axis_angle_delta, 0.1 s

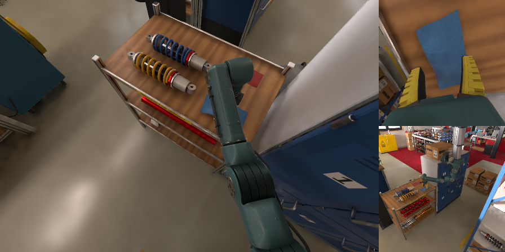R 268 -388 881, 0 1 -100, 5 -100 -1, 81. Base. Camera 229 -48 1491, 18 -31 -93, -86 -51 0

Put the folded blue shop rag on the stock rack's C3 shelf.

position: 0.2 0.1 -2.2; rotation: -0.86 -0.51 0.00 0.5; gripper: 8.4
base: 0.0 0.0 0.0
